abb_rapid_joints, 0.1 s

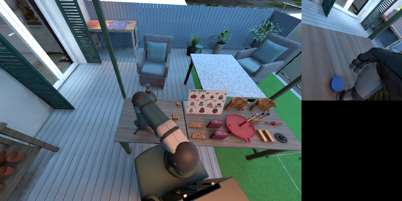R joints -16 85 100 -42 0, 500 141 772, 0 0 -100, 96 28 0, 62, tips 15 8 125, 21 85 125, 4 85 125. Torso joints 858. Base. Head -17 52. Camera 12 151 1804, 59 -18 -78, -29 -96 0
MoveAbsJ [-15.9,84.6,100.4,-42.2,-0.2], vmax, fine, tool0;
g_MoveTo 62.4;
Set_thumb [15.2,8.0,124.6];
Set_index [21.0,85.5,125.2];
Set_middle [3.7,85.3,125.3];
Set_torso [858.5];
Set_base [0.0,0.0,0.0];
Set_head [-17.1,51.7];

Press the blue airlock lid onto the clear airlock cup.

MoveAbsJ [-16.0,86.6,97.8,-41.7,0.1], vmax, fine, tool0;
g_MoveTo 59.4;
Set_thumb [15.2,11.5,124.6];
Set_index [21.0,83.0,125.2];
Set_middle [3.7,84.3,125.3];
Set_head [-17.1,51.6];
